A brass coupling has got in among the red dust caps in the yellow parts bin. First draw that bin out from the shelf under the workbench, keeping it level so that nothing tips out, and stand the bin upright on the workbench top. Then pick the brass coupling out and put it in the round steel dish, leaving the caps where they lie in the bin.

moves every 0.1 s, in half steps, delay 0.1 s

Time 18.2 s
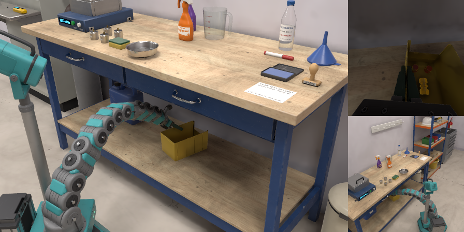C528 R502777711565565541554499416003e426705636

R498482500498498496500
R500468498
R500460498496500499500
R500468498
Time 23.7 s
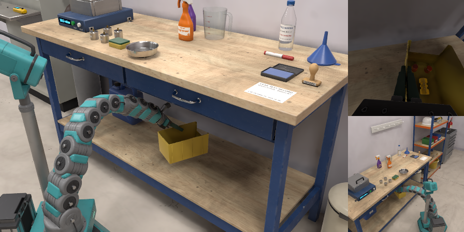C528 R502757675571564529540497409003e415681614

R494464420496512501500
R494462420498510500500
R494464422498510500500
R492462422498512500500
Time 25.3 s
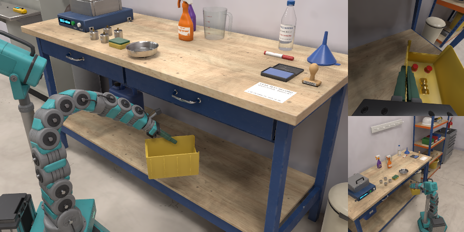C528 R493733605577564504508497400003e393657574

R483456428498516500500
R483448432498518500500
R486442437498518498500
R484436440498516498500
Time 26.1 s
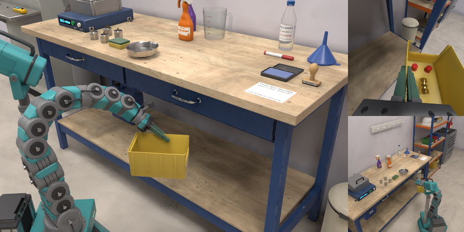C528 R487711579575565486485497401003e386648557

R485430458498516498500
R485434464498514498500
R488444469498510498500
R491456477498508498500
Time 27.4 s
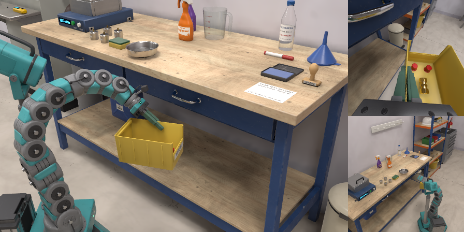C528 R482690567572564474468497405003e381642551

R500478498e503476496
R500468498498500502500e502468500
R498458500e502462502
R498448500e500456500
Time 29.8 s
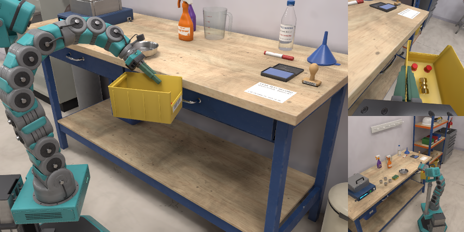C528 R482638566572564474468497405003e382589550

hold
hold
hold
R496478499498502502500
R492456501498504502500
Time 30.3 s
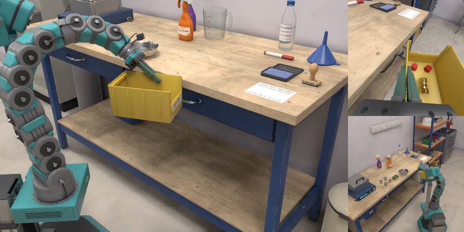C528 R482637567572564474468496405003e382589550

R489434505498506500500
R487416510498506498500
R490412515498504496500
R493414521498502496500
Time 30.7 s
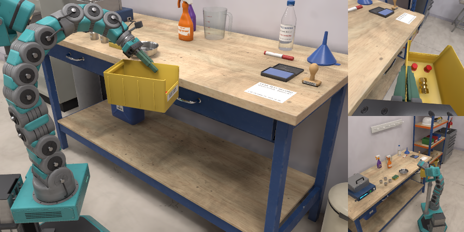C528 R479622568569566470464496407003e383585554

R502420534
R515430551499494496500
R528446563498490496500
R535460572498486498500
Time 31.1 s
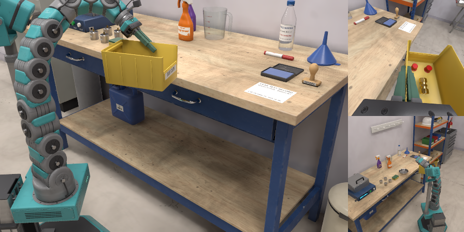C528 R480606578570565471465497406003e388583565

R540476578498482498500
R544484577498480496500
R544488577500480498500
R544496579498478500500
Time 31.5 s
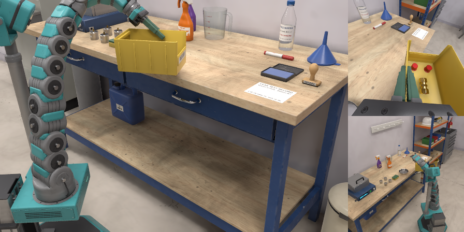C528 R488602593573565479475496403003e396585574

R546500577498476498500
R546502577498474498500
R546506575498474498500
R548512575498474498500
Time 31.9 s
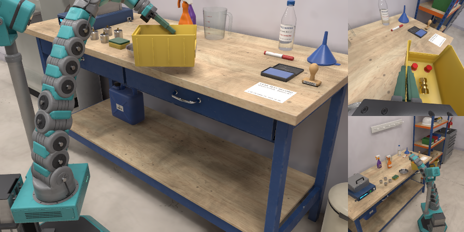C528 R500602613576565494495496400003e409591586

R547518571498472500500
R547522567500470500500
R546522557500474498500
R538518542498480498500
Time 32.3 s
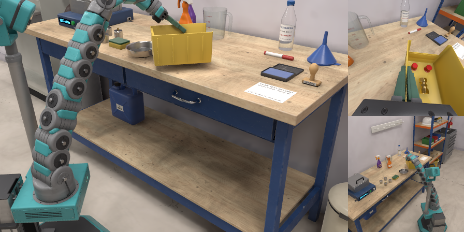C528 R511608629576565511517497401003e419596590

R528518527498488500500
R518518516498494500500
R505512505498496498500
R498508498
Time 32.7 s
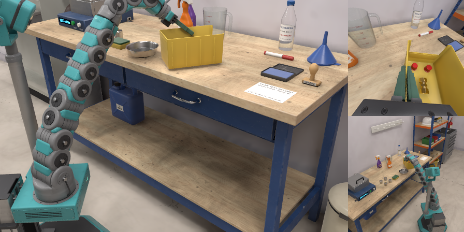C528 R517612635574565517525497403003e423599592

hold
R498498498
hold
hold
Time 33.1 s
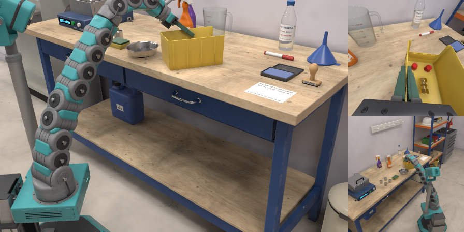C528 R517613635574564517525497403003e422598590

R500500498500500500514
R500500498500500500511
hold
hold
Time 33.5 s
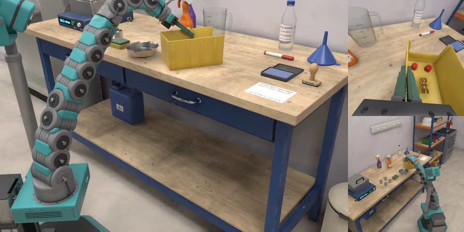C528 R517613635574564518525497403003e423598590

hold
hold
R496494497500500498514
R487482494503500496500
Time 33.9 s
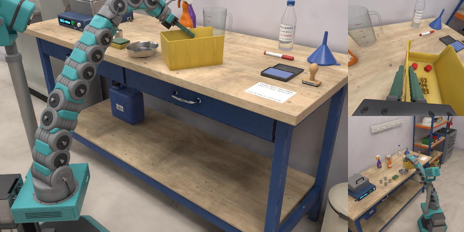C528 R517613635575564517525496403014e422598590

R476466487505500495500
R465452480505500493500
R461448477507500491500
R465456462507500493500
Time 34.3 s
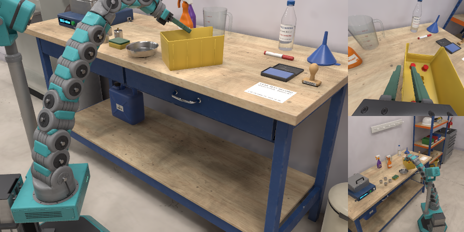C528 R510605631578559520525499403028e414592583

R475474445506500497520
R494502440501500508500
R513524444496500517500
R529540462493500523500
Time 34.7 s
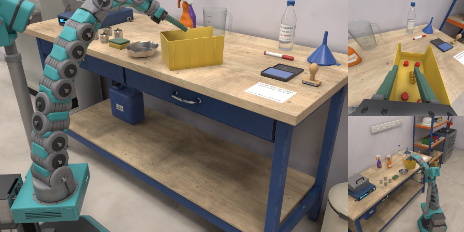C528 R509604619576562521525501403048e413589572

R533546476491500525500
R528546486493498521500
R519548492494500517500
R511540493498500512500
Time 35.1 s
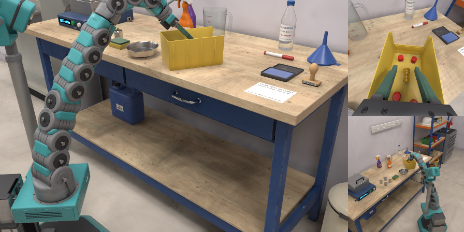C528 R515614616564574518526501403048e425595579

R508534499497500508500
R504518498
R500506500
hold
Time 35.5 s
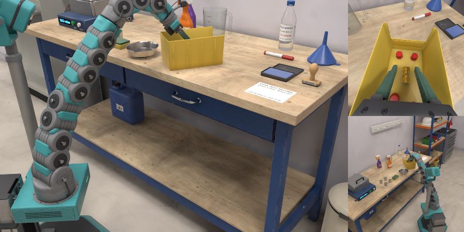C528 R517620616562577517526500403048e428596579

hold
R504514499501500504503
R508530499499500506500
R510540499497498508500
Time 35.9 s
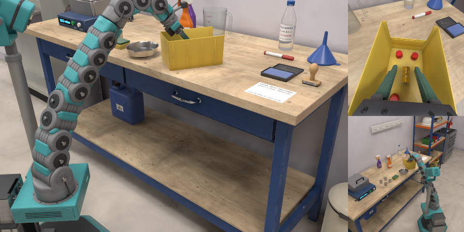C528 R518623616560579516526500403051e430598579

R510540499497496508495
R510536501499496506500
R508528499499498506500
R506518497499500504505
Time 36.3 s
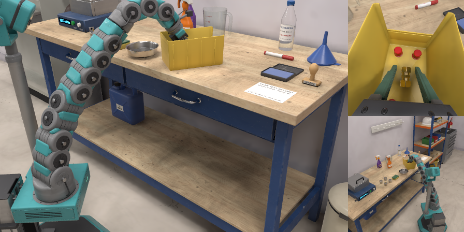C528 R520632616555582516528500404051e434600580

R506512499
R502506500
hold
hold
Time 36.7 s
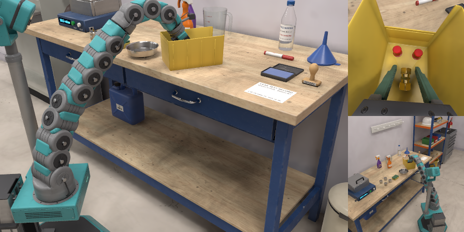C528 R521634617554583516528500404051e435601580

R498498498500498500490
R498498498500498500460
R498496498500500500460
R498496498500500500460
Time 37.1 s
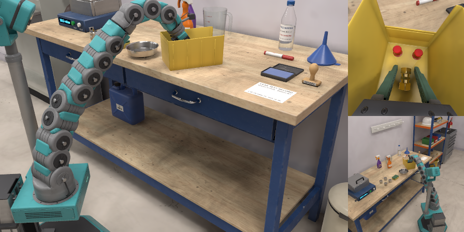C528 R521633617554583516529500404037e435601580

R498498498500500500463
hold
hold
R496492497
R494482497502502498500
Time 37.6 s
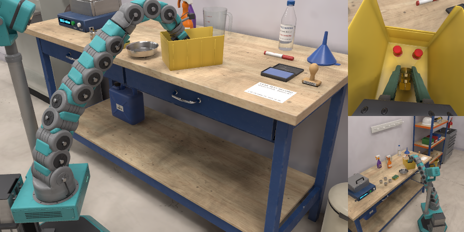C528 R521633617554583516529500404030e435601580

R490470497503502494500
R485464496503502494500
R485462496503502494500
R490468497501502494500
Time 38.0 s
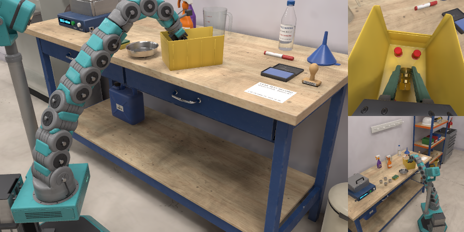C528 R519628616557581517527501404030e431598579

R494480497
R496490499
hold
hold
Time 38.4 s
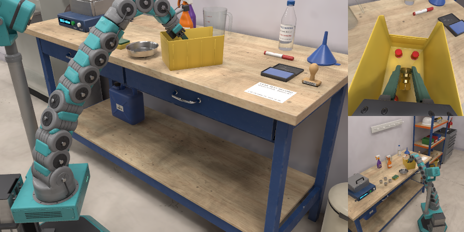C528 R518624616559579516526500404030e430598579

hold
hold
R498498496
hold
hold
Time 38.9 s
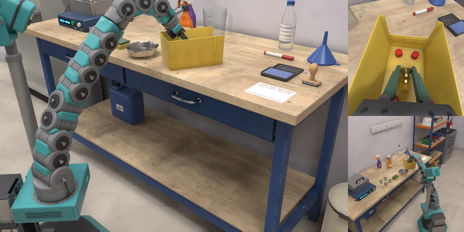C528 R518624616559579516527500404030e430597579

hold
R492480499501500496500
R484460500501498492500
R474442503502498488500
R471434508504498483500
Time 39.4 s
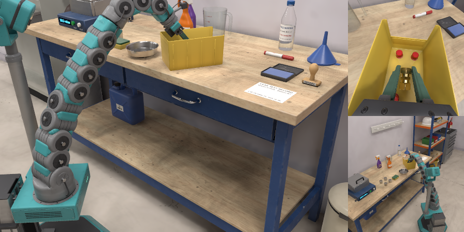C528 R516620616561577517527500404030e428596578

R463434509505498479500
R455440510507498477500
R445438511511494474500
R440438516513488474500
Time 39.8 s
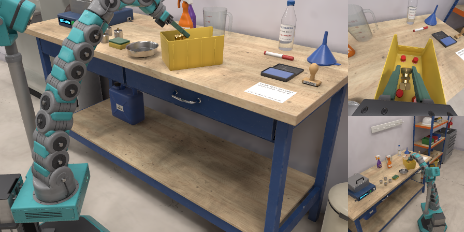C528 R507605619573564521528499404030e410587570

R431438525512480480500
R424446534507472489500
R415472541500474502500
R409504546496480515500
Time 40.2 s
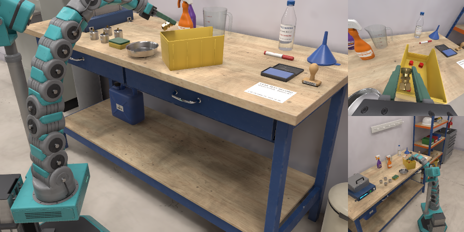C528 R492593625576553537543501410030e397583562

R416536549489488522500
R421556548485494526500
R426566550484498530500
R429566547482500531500
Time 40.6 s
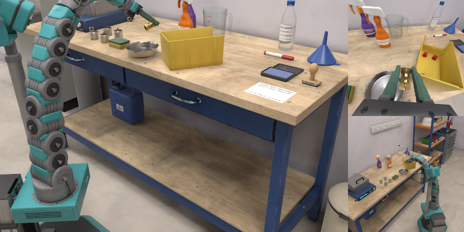C528 R473602636564567538550501413030e394583570

R441558540483502526500
R453546530487502522500
R464532521490500517500
R475522513493500511500
